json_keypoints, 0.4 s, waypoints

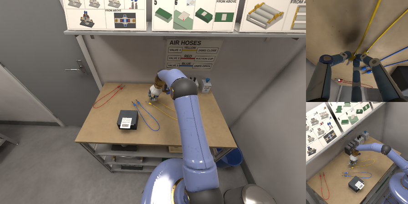R 663 184 48, 13 26 -96, -81 59 5, 8, tips 0 -25 146, 5 2 147, -6 2 148. Base. Camera 20 154 694, 68 3 -73, 4 -100 0
{"arm": {"points": [647.0, 153.1, 162.6, 674.1, 175.7, 47.1, 651.2, 192.4, 48.4], "thumb": [0.0, -24.9, 146.4], "index": [5.0, 1.5, 147.3], "middle": [-6.3, 1.5, 148.0]}, "base": [0.0, 0.0, 0.000]}

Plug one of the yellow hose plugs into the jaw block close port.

{"arm": {"points": [647.4, 152.9, 171.6, 673.4, 176.5, 56.1, 652.6, 191.6, 57.4], "thumb": [0.0, -19.4, 145.0], "index": [-5.1, -2.5, 141.1], "middle": [5.5, -3.4, 141.6]}}
